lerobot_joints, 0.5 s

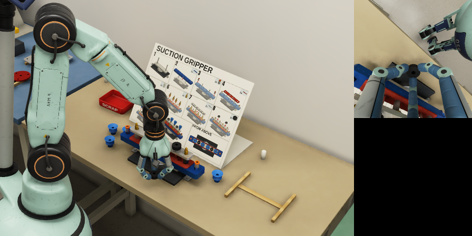R joints 25 -7 138 8 39 -149, 240 -114 909, 0 2 -100, -46 89 2, 23, tips 0 -19 146, 17 10 146, -17 10 145. Torso joints 191. Base. Camera -428 -1112 1966, 49 65 -58, 81 -59 2
{"j1.pos": 25.3, "j2.pos": -6.5, "j3.pos": 138.5, "j4.pos": 8.4, "j5.pos": 39.4, "j6.pos": -148.8, "grip.pos": 16, "thumb_x.pos": 0.0, "thumb_y.pos": -18.8, "thumb_z.pos": 145.6, "index_x.pos": 17.4, "index_y.pos": 10.1, "index_z.pos": 145.8, "middle_x.pos": -17.0, "middle_y.pos": 9.8, "middle_z.pos": 145.4, "t1.pos": 191.4, "forward.pos": 0.0, "left.pos": 0.0, "turn_left.pos": 0.0}

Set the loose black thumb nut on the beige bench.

{"j1.pos": 25.8, "j2.pos": -0.3, "j3.pos": 140.9, "j4.pos": 9.7, "j5.pos": 30.7, "j6.pos": -150.1, "grip.pos": 6, "thumb_x.pos": 0.0, "thumb_y.pos": -8.1, "thumb_z.pos": 140.7, "index_x.pos": 3.1, "index_y.pos": 1.5, "index_z.pos": 138.4, "middle_x.pos": -3.0, "middle_y.pos": 2.8, "middle_z.pos": 138.4, "t1.pos": 191.4, "forward.pos": 0.1, "left.pos": 0.0, "turn_left.pos": 0.0}
